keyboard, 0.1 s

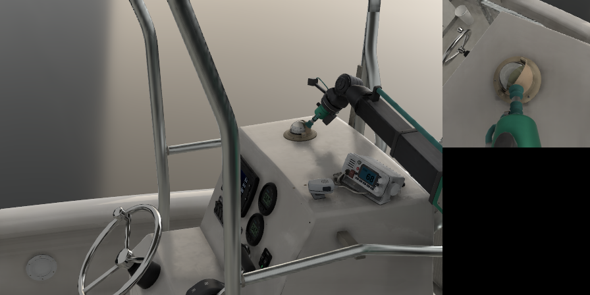R 288 873 2148, -55 78 30, 47 0 88, 40. Camera 2114, 1 41 91, 100 -2 0

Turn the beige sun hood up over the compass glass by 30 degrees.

> a1 w1
